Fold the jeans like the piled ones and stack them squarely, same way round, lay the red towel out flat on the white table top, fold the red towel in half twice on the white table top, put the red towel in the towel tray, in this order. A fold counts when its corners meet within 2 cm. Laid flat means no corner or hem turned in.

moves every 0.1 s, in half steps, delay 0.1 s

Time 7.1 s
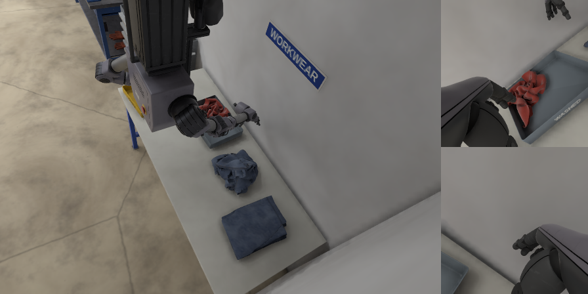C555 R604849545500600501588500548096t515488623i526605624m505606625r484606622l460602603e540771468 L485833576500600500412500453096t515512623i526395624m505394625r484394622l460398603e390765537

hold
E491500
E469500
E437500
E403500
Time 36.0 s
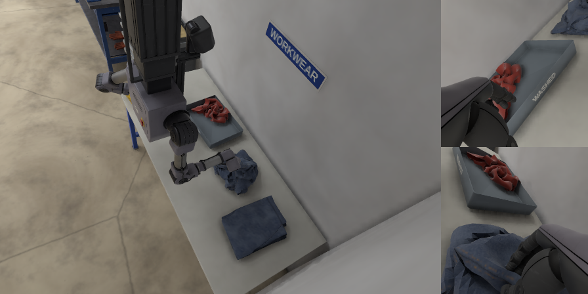C555 R578886480500600500528500596017t515528625i521559626m505561625r488561622l468566610e498829428 L480865578500600500403500477096t515512623i526395624m505394625r484394622l460398603e381796549

Rt500506500i499493500m500495500r501494500l501494500
Rt500506500i499493500m500495500r501494499l501493500
R500498500t500506500i499492498m500495500r501494499l501494500
R501484498503500499500t500506500m500494500r501494500l501493499
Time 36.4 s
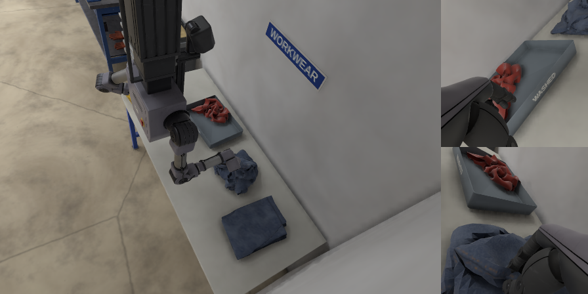C555 R578886480500600500528500596004t515534625i521552626m505554626r489554622l470558610e498829428 L480865578500600500403500477096t515512623i526395624m505394625r484394622l460398603e381796549

R504462497505500498500t501508499m500494500l501493499
R505446496507500499500t501505499i500499500m500494500r500495500l501494500
R506442497507500499500t502517495i499492497m500497498l501495500 L500500500
R509444496507500499500t504530488i499484493m500493495
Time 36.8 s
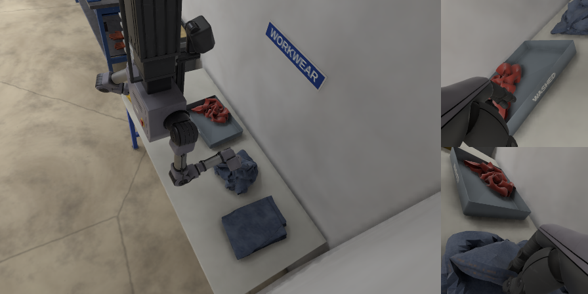C555 R578878480501600504528496596000t514535626i521550626m505549627r489548622l471551609e498829425 L480865578500600500403500477096t515512623i526395624m505394625r484394622l460398603e381796549

R509442496507500499500t506541479i498478489m500490493
R510444494508502498500t506541479i498477489
R512446495509504496500
R515448497512506495500
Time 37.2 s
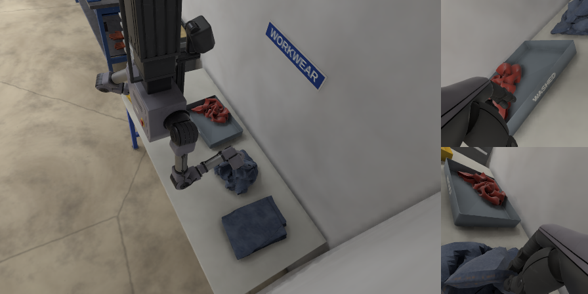C555 R580866479503600509529490595000t514537625i521550625m505550626r489547622l472548609e500829420 L480865578500600500403500477096t515512623i526395624m505394625r484394622l460398603e381796549

R520448497514508496500
R523448499516510495500
R523448499516510495500
R523448499515510494500
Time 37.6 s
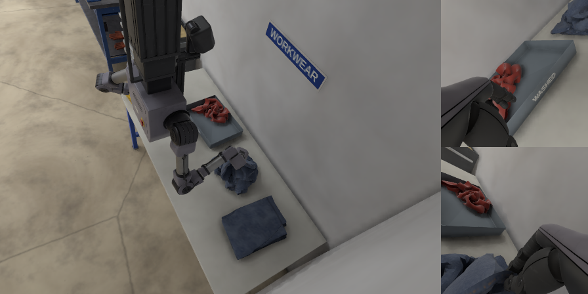C555 R585855479507598519534480592000t514537625i521550625m505551626r489547622l472548609e503827413 L480865578500600500403500477096t515512623i526395624m505394625r484394622l460398603e381796549

R523448499515510494500
R523448499515512494500
R522450498516512495500
R514464499512508495500
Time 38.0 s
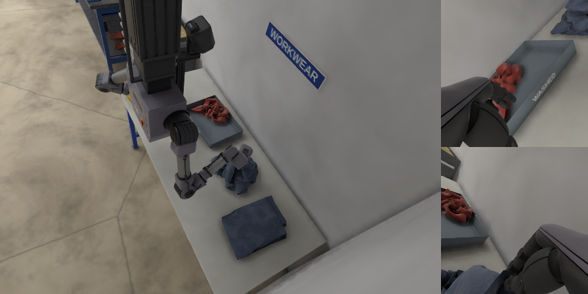C555 R590842479513595529541468585000t514537625i521550625m505551626r489547622l472548609e507825404 L480865578500600500403500477096t515512623i526395624m505394625r484394622l460398603e381796549

R507482499
hold
hold
hold
